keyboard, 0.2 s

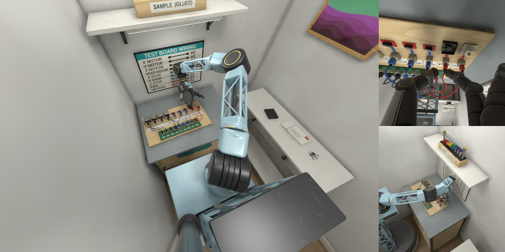R -2 801 747, 25 84 -48, 89 1 46, 14, tips 0 -20 176, 30 125 157, 0 18 178, -30 124 157. Base. Camera 899, 0 84 54, 100 0 0

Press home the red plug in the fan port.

> d12 f7 s5
